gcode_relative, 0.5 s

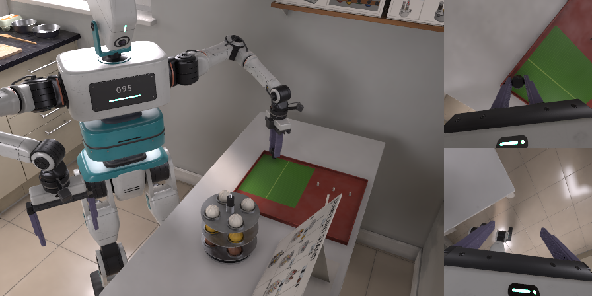R 409 -251 938, 0 0 -100, 1 -100 0, 128. L 175 570 823, 0 0 -100, 100 -10 0, 34. Base. Camera 1292 -236 1758, -74 37 -56, 44 90 2

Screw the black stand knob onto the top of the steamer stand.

T2 G91 G1 X4.0 Y-4.6 Z74.8 A-0.1 B0.1 C0.3 S31.1
